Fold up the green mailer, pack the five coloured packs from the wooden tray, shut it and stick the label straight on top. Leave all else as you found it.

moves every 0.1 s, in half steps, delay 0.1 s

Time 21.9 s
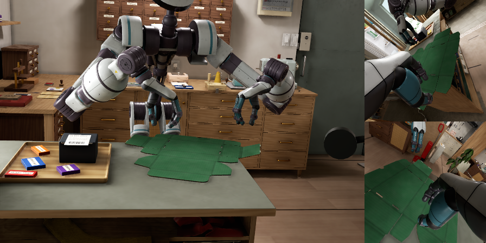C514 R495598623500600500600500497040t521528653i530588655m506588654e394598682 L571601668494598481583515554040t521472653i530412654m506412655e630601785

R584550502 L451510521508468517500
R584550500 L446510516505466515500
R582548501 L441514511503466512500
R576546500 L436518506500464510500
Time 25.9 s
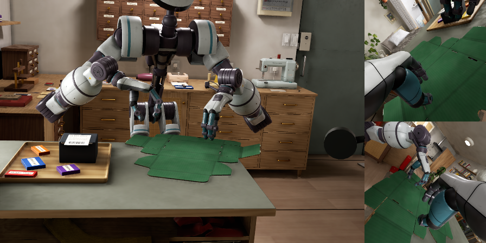C514 R471596651535590475591461487040t521528653i530588655m506588654e353613732 L539613650498600493545507589040t521472653i530412654m506412655e604618758

R456522542488508480500e521576637 L527502465509518496500
R454528545485510477500e543586654 L521514473507514496500
R453532547484510473500e545572670 L516524480504512499500
R451544549484512473500e544556677 L510532490502506500500
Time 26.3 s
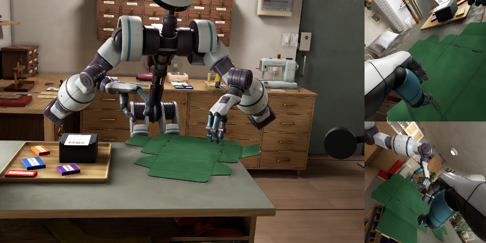C514 R463600659547581463583446486040t521528653i530588655m506588654e359628763 L544615643500600499556501583040t521472653i530412654m506412655e605614753

R452550545482512475500e534528669 L505528497
R466562530488508482500e526514631 L500532500
R481570514494504491500 L500526500
R493576504 L500520500
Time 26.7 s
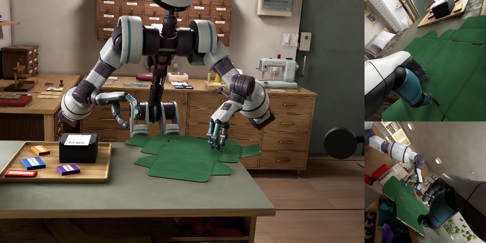C514 R455610667556568452572432488040t521528653i530588655m506588654e366632789 L545620643500600500557500582040t521472653i530412654m506412655e604615755

R500574500
R513562495500502498500 Lm500499500
R529548494499500496500
R545528490501500496500
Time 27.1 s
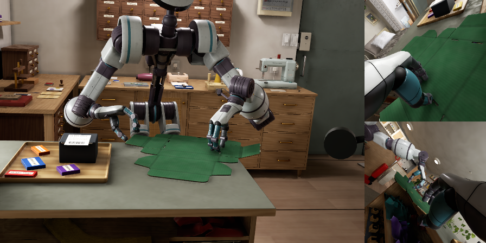C514 R456623667557567451571431487040t521528653i530588655m506588654e372635795 L545621643500600500557500582040t521473653i530412654m506412655e604615755

R552512487
R550504487501500506500 Lm500499500
R543502493501500512500 Li500500501
R532500495503500514500
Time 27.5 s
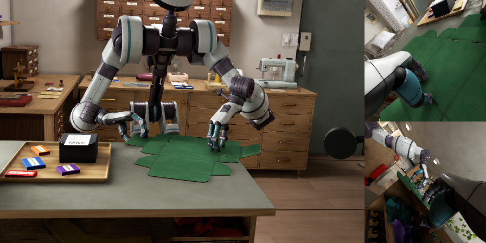C514 R466626665556568452572432487040t521528653i530588655m506588654e374638789 L545621643500600500557500582040t522472653i530412654m506412655e604615755

R520502498503500512500
R510502498502500508500 Li500499500
R504502499 Lt500499500m500501500
Ri500499500
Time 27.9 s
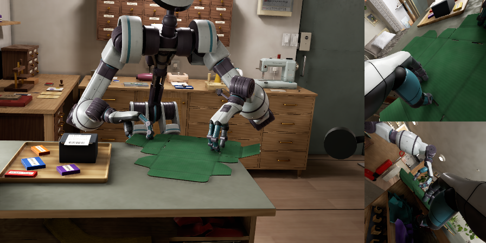C514 R469626664551572453576437486041t521527653i530589655m506588654e373637785 L545621643500600499557501582040t521473653i530413655m506411655e604615755

L500510498i500499500
R502502500500500502500t500501500
R504498499503500516500e491498477
R504492499506500529500
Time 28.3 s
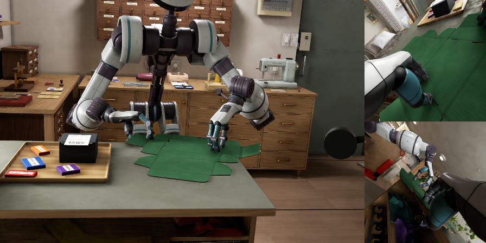C514 R469626665549574453578440486041t521527653i529589655m506588654e373637784 L545621643500600500557500582040t521473653i530412654m506412655e604615755

R506490499506500540500 Lt500499500i500498501
R505490497507500541500i500497500
R503492497507500543500i501497499e488490408
R503494497509500543500i501496499
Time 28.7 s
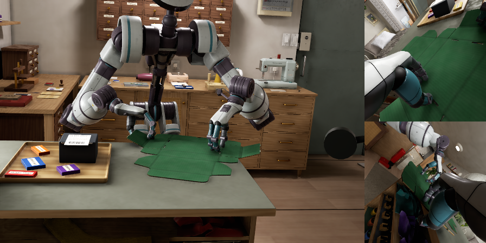C514 R469624665527586457592463484042t521527653i529592655m506588654e368635768 L545621643500600499557501582040t521473653i530412655m506412655e604615755

R505494495509500543500i501494499
R505494495509500543500
R505498495509500543500i501491499 Li500497500
R505500497509500543500i501490499e521480389
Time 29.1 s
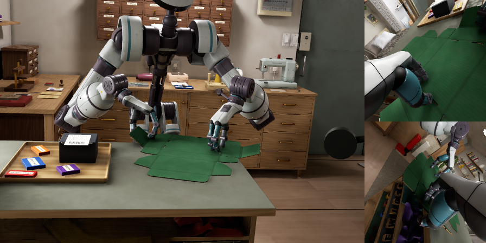C514 R469621665502592461598491482043t521527653i529594655m506588654e369631747 L545621643500600499557501582040t521472653i530412655m506412655e604616755

R505502495510498545500t500502500i502488499
R505504495510498545500i502487499
R503504495510500547500i502486498
R505504497510500545500e541468397
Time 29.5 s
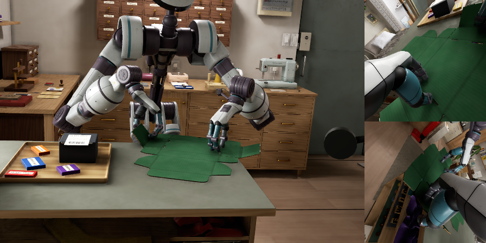C514 R470619665476591466597519482039t521528653i530586654m506588654e376627726 L545621643500600500557500582039t521472653i530411655m506412655e604616755

R503506495507500531500t500501499
R497508497i501493499 Li500499500
R491508498504498507500i501494500
Ri501494500
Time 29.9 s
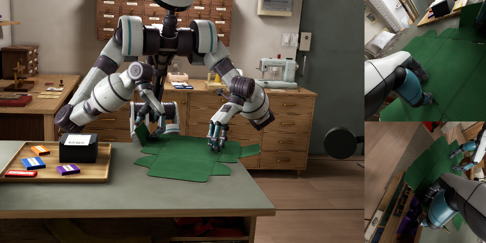C514 R470618664465588468594530482039t522528653i530587654m506588654e379624717 L545621643500600500557500582040t522472653i530411654m506412655e604615755

Rt500501500i501494500 Lt499501500
Re491492496
R492508490501496504500i501494499e483482489 L500506498500498500500t498501500
R488504480501492504500e473472481 L499504496500494500500
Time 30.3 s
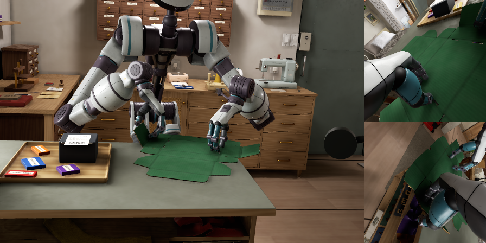C514 R470618664465588468594531483039t522528653i530587655m506588654e378623716 L545621643500600500557500582040t522472653i530411654m506412655e604615755

R486502462501488504500e465458473 L501504494500490500500
R487500450501484504500i500496499e469458472 L502504489500486500500i500501500
R489500441501482504500t499501501 L504504489500482500500t499501500
R493504440502482502500i499498499 L502504489500482500500
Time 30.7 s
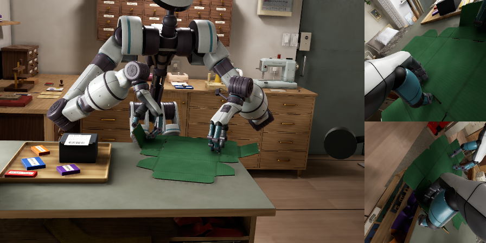C514 R468618655467588465594532493039t522527653i531584654m506588654e373615711 L545621641500600500549500587040t521473653i530411654m506412655e603616754

R495504438500482500500 L502504489500482500500
R497504437500480500500i499500500 L501504487500482498500t501500500
R497504439500480500500i499501500 L502504489500480498500
R498506441500482500500t499503499i500502500 L500504490500482500500t501499500
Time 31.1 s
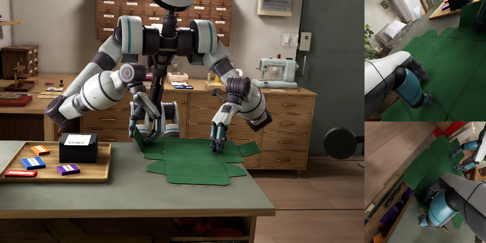C514 R467618643472588461594532505039t521527654i530585654m506588654e372611707 L545621639500600500537500593040t521473653i530412654m506412655e601617753

R500504451500486500500i500502500 L500504492500486500500
R500504463500490502500t499503499i500502501 L499504494500490500500
R500504480i500502501 L499504496m500499500
R500504492498498500500
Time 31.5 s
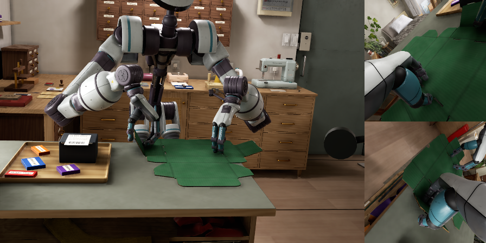C514 R467618635475588460594532513039t521528653i529587654m506588654e373609703 L545621638500600500530500596040t521473653i530412654m506412654e599618753

Li500499501
Ri501501500 Lt501499500
R500502498
R487494499502498498500i501502501
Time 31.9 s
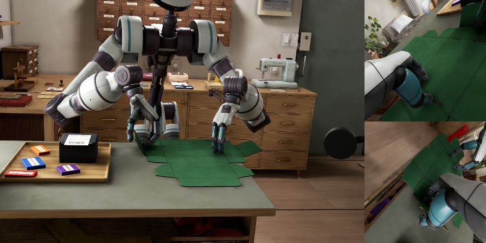C514 R467618635476588459594532513039t521528653i530588654m506588654e373609704 L545621638500600500530500596040t521472653i530413655m506411654e599618753

R471484500501498494500t500501500 Li500498500
R457472501501498487500
R451466500503498485500i500496499
R450458496504498481500i500496499e459490529 Li500498500
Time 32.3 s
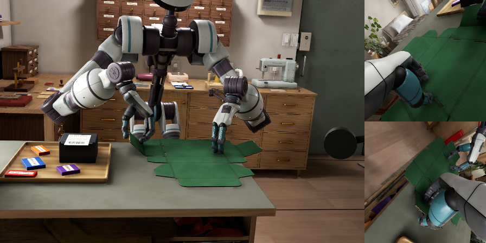C514 R460613635483590459596524515040t521529653i530590655m506588654e365607708 L545621638499600500530500596040t522472653i530413655m506411654e599618753

R451454492505500476500t500499500e465492528 Li500497500
R469444488507502476500e482494510 Lt499500500
R493436487513504477500
R537444480521510485500
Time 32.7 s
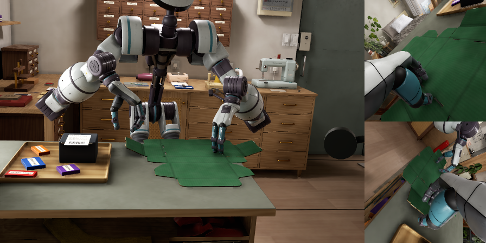C514 R454602634499593464599507515040t521528653i530588655m506588654e362606710 L545621638500600500530500596040t521472653i530411654m506411654e599618753

R572462474529514494500 L502502500
R596476469533516499500 L502488500i500499501
R600480470531514500500 L500468500t501501501i500500501
R599488475528514498500 L490450510496498501500t501500500i500501500
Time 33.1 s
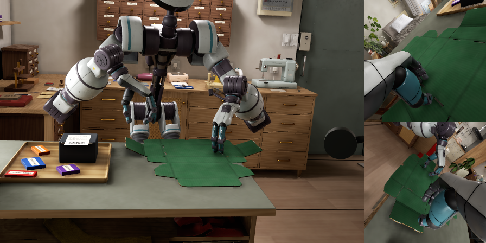C514 R471595629499599486600502505040t521528653i530588655m506588654e379604694 L545618638500600500530500596041t521472653i530410655m506411654e600617751

R598500481524512497500 L479446527494494501500i500502499
R596514488516508497500e587510469 L467468548490490502500
R592522490510506498500 L456490563488488503500
R587534498 L448508573486486501500
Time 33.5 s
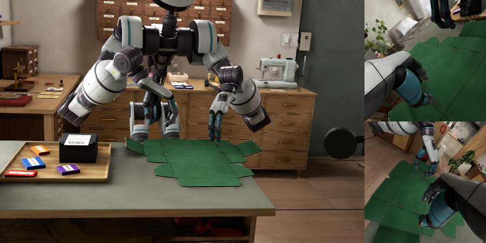C514 R491597626500600500600500499040t521528653i530588655m506588654e397605686 L539611646499600494524506597040t521472653i530412654m506411654e599620755

R580540501 L447508575486486501500
R577546504500500498500 L445508575484486503500
R577546504499500496500 L446508573484486503500
R575548504 L448510573486486503500
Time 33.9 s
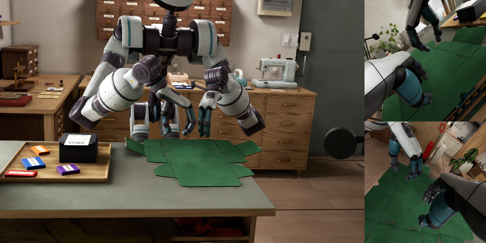C514 R507606626501600501600499498040t521528653i530588655m506588654e408608685 L528613661498598482513518598040t521472653i530412654m506411654e595629768

R568544504 L453510567488488503500
R553534501 L461508555490490502500
R537524500 L472506539492492500500
R518512500 L484504520
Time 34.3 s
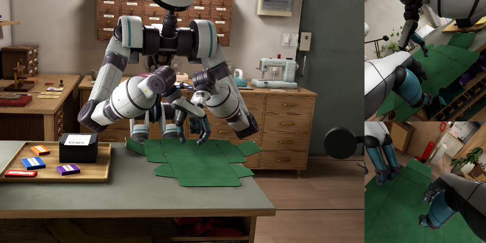C514 R519613627501600501600499498040t521528653i530588655m506588654e415610685 L520614672498597474505526596040t521472653i530412654m506411654e589635777

R506506499
L500502500
R500502500
hold
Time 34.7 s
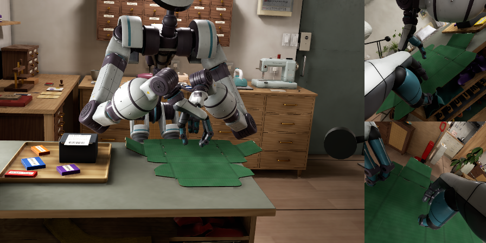C514 R520614626501600500600499498040t521528653i530588655m506588654e416611685 L519614673499597474505526596040t521472653i530412654m506411654e589636778

hold
R500512500t500497500i499503500m500503500 L500506502496500501500t500498500i500502500m500503500
R500524500t500493500i499507500m500507500 L501512504490500502500t500496500i500504500m500505500
R500534500t501490500i500510500m500510500 L502522510482500502500t500496500m500505500
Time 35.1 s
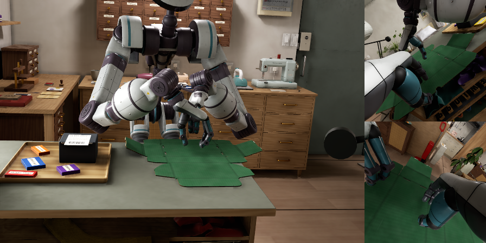C514 R520616627501600500600499498045t521525653i530591655m506591654e415612686 L520616673498596471505529596036t522470653i530413654m506414655e589636781

R500532500t501489500i500511500m500511500 L503526512474500502500t500501500i500499500m500501500
R500530502t500488500i500511500m500511500 L501532514467500501500t500493499i500504499m500502499e513508610
R498524502 L501534512464500502500t499500500i500501500m500501500e509506617
R498514500t500495500 L504532509464500502500t500497500
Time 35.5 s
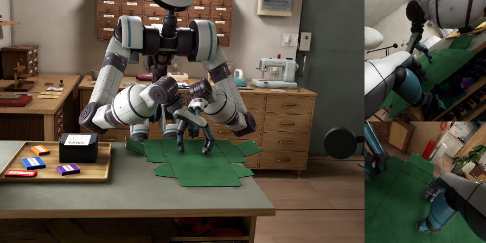C514 R520621627501600500600499498069t521515653i530604655m506604654e415613688 L520621675498588452504548588029t521466653i530417654m506417654e591638801

Rt500495500 L504530501465500501500t501491498i500505499m500504499
R498514498500500498500t501494500 L504522483476500501500t500501500i500501500m500499500
Rt501493500 L505514468486500501500m500499500
Rt501493501 L508504459
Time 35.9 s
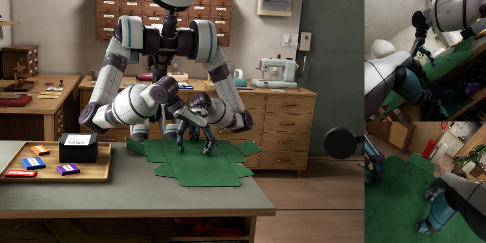C514 R520621627501600500600499498070t521514653i530605655m506605654e415613688 L521625672497578438504562578027t521465652i530418654m506417654e589639813

Rt501492501 L505500464i500499501
Rt501491501 L503484475504500499500
Rt500490500 L503468483508500500500e518492449
L503452483508500500500t500498500e521488436
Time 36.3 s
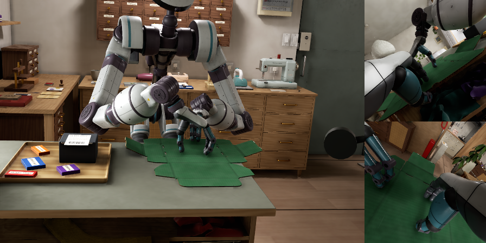C514 R520621627500600500600500498074t521511654i530605655m506605654e415613688 L522622667497579439504561579033t521470653i530417655m506417654e590639805

Rt501492500 L504446481508500500500
Rt501494500 L504446472510500500500t500495500
Ri500501500 L505448464510500498500t500493500
Rt501496500i501500500 L505458456508500498500t500492499
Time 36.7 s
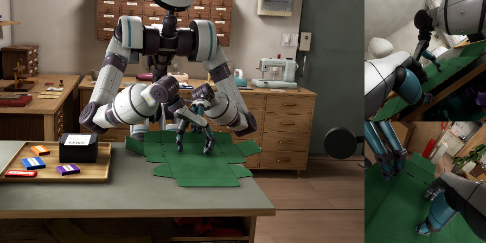C514 R520621627500600499600500498076t520508654i529605655m506605654e415613687 L522612662497583444504556583035t522473654i530417655m506417654e592636791

Rt501504500i500497500m500498500 L506466450508500500500t500491499
Rt502511500i500493500m500496500 L507478445508500500500t500489498
Rt502515500i500490500m500495500 L509488445508500498500t500489498e505480438
Ri500493500m500497500 L506496454506500499500t501488498
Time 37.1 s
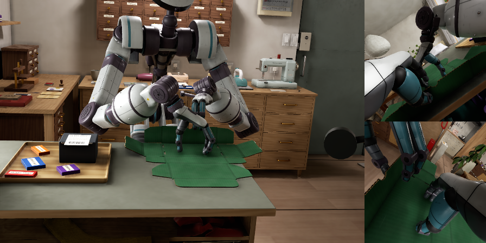C514 R519621626500600499600500498070t519511653i529601655m506602654e415613688 L524608653498586449504551586034t520471654i530417655m506417654e592634777

Rt502509500i500498500m500501500 L505498466t502488498
Rt503503500i500503500 L502502481
Rt503501500i500504500m500503500 Lt503491498
Rt503500500i500505500
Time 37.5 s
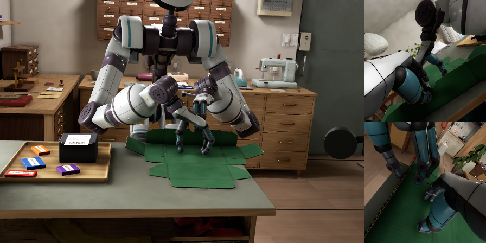C514 R519621626500600499600500498066t518514653i529599655m506603654e415613688 L524608649498587450504550587029t520466653i530417655m506417654e592632773

Rt503499500i500505500
Rt503499500m500501500
Rt503499500i500503500m500501500 L502498502502504502500t502497499i500497500m500497501
L506494509508510500500t502502499i500493500m500494500
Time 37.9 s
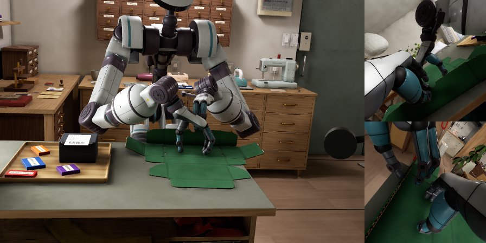C514 R519621626501600499600499498070t518513653i529602655m506604654e415613688 L524607649497587451505549587028t521465653i530417655m506416654e593632773

Ri500503500m500501500 L510492516516512499500t502507499i500492500m500492500
Rt503498501 L507492523524510497500t500508500
R500502500 L501494535530506498500t499507500
R500484500 L491494545534500497500
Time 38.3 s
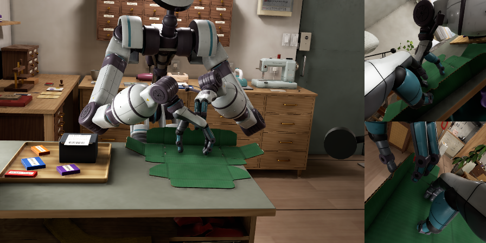C514 R519621626500600499600500498072t519512653i530605655m506605654e415613688 L525606655495593464511536592045t523474653i530409655m506408654e598627769

R501464484t503498500 L482494559532492497500t498503500
R501450455500502498500i500501500 L470494572526484498500t498501500e473502461
R500460424500504498500 L465498577522480499500t499500501
R501480400500506498500 L465498575518478498500
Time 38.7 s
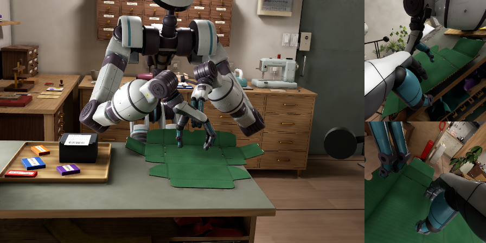C514 R519613618502600500600498497074t521510653i530605655m506605654e418608682 L520606669498598481503519598048t522477653i530409655m506408654e594627762

R500494387500508498500 L470500562516482499500
R500496385500508498500 L477502546514486499500
R502494387498506498500 L486502530
R502494385498506498500 L495500515506496499500
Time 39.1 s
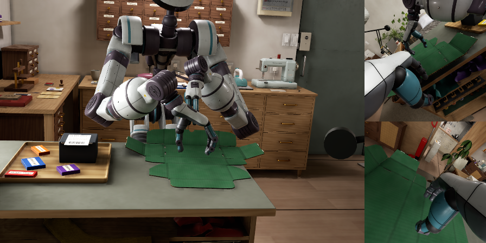C514 R520612595503600501600497493075t521510653i530606655m506605654e426597674 L516606679500599489493511599047t522476653i530409655m506408654e587630758

R504496385498506500500
R502498385498508500500 L500500500
R501506391
R498520406496506499500
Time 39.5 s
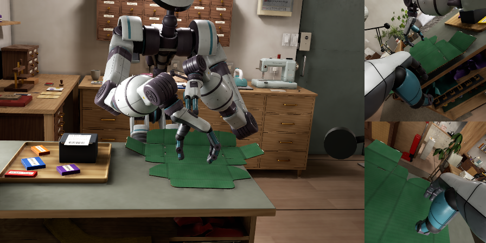C514 R520612572503600502599497489075t521510653i530606655m506605654e439581666 L516606680501600490492510599047t522476653i530409655m506408654e586630757

R500534434
R500548469
R500546492496502501500
R498542500
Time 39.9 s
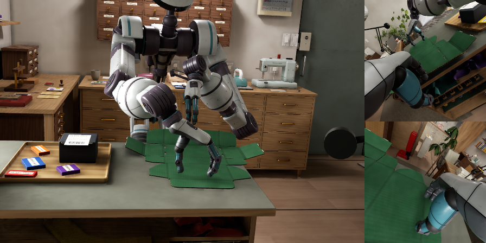C514 R520620564504600501599496487075t521510653i530606655m506605654e446575664 L516606680501600490492510599047t522476653i530409655m506408654e586630757

R500524500
R500522500
hold
hold
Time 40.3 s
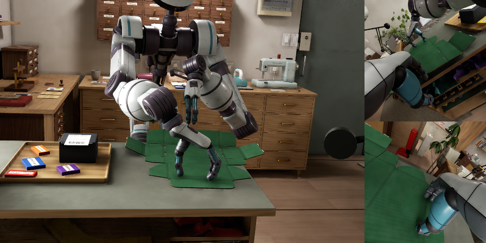C514 R520621564502600499599498487075t521509653i530606655m506605654e447575664 L516606680501600490492510599047t522476653i530409655m506408654e586630758

hold
Rt500501501
hold
L501502494
hold
Rt500501500
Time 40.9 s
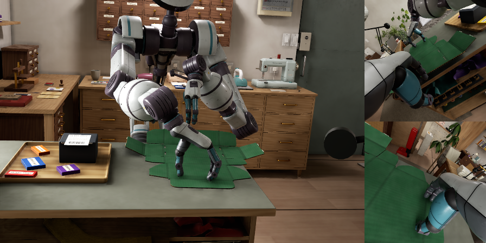C514 R520621564502600499599498487075t521510653i530606655m506605654e447574664 L516606680501600490492510599047t522476653i530409655m506408654e586630757

hold
hold
L502522498496500499500
L501546496494502499500
L502566498492502500500
